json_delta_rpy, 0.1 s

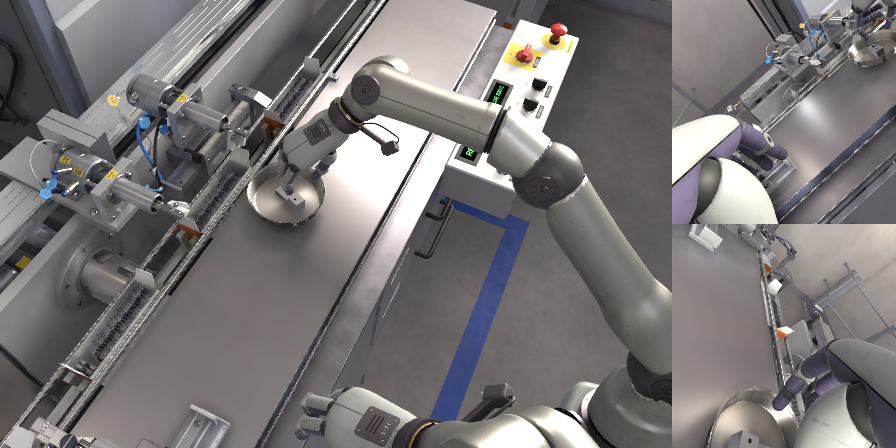R 664 -405 102, 19 -11 -97, 73 68 7, 18, tips 16 23 136, 25 79 138, 6 36 98, -11 31 87. L 461 52 226, 0 0 -100, -94 35 0, 106, tips 17 12 136, 28 -115 137, 6 -116 138, -18 -116 134. Camera 476 251 958, 10 -56 -82, -97 -24 4

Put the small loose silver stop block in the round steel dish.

{"right": {"position": {"x": -10.5, "y": 3.8, "z": 13.9}}}
